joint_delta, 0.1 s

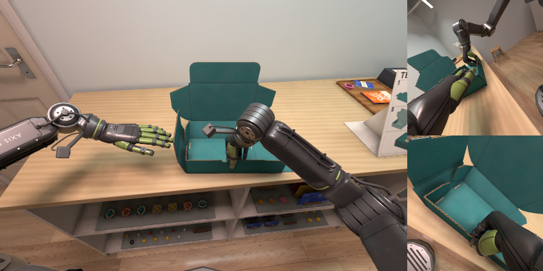R joints 57 15 -58 101 44 -101 49, 450 -2 904, -28 -7 -96, 91 29 -29, 0, tips 16 38 124, 21 51 126, 4 51 126, -12 48 120, -27 48 109. L joints 31 78 -39 107 -53 55 116, 399 272 933, 6 -30 -95, -31 90 -30, 30, tips 55 -103 75, 27 -143 97, 4 -154 102, -18 -145 97, -39 -122 85. Torso joints 412. Base. Head 12 46. Camera 100 19 1382, 68 14 -72, 20 -98 0

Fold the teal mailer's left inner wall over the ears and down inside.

R499499497492504499492500t503533484i498479490m500498499r500499500l500500500 L513488496510480497526501t500500500i500499500m500498497r500500500l500500500 B500500500 E500500
